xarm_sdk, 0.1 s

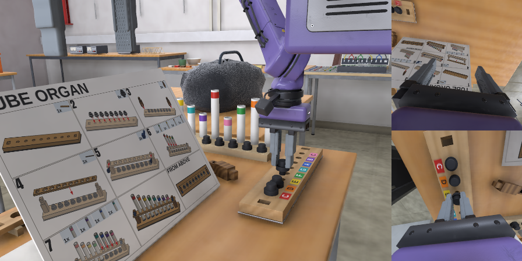R 197 -56 73, 0 0 -100, 100 7 0, 19. L 301 330 327, 0 0 -100, 0 100 0, 94. Base. Camera -26 603 330, 54 -80 -27, -83 -55 -2
right.set_servo_cartesian([197.5, -56.5, 73.3, -179.9, 0.3, 94.0])
right.set_gripper_position(172)
left.set_servo_cartesian([301.2, 330.0, 326.5, -179.9, -0.2, 180.0])
left.set_gripper_position(850)
base.move(0.0, 0.0, 0.0)

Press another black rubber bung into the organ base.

right.set_servo_cartesian([197.6, -56.6, 69.8, -180.0, 0.2, 94.0])
right.set_gripper_position(0)
left.set_servo_cartesian([301.2, 329.6, 326.6, -179.9, -0.2, 180.0])
